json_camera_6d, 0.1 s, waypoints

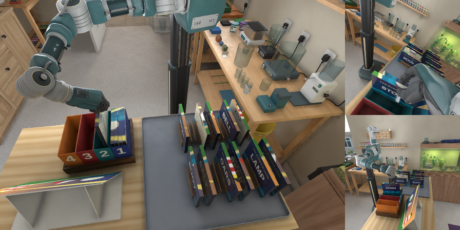R -280 -26 680, -5 47 88, 97 -18 15, 9, tips 15 35 124, 23 59 125, 6 59 125, -10 42 56, -22 41 51. Base. Camera 757, 1 -65 -76
{"arm": {"position": [-0.280, -0.026, 0.680], "rotation": [-0.224, -0.867, 0.444, 0.973, -0.176, 0.147], "gripper": 0.009, "thumb": [0.015, 0.035, 0.124], "index": [0.023, 0.059, 0.125], "middle": [0.006, 0.059, 0.125], "ring": [-0.010, 0.042, 0.056], "little": [-0.022, 0.041, 0.051]}, "base": [0.000, 0.000, 0.000]}

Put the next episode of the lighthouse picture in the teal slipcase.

{"arm": {"position": [-0.281, 0.021, 0.719], "rotation": [-0.217, -0.865, 0.452, 0.974, -0.163, 0.155], "gripper": 0.000, "thumb": [0.016, 0.050, 0.119], "index": [0.022, 0.052, 0.123], "middle": [0.005, 0.050, 0.120], "ring": [-0.010, 0.042, 0.056], "little": [-0.021, 0.040, 0.052]}, "base": [0.000, 0.000, 0.001]}
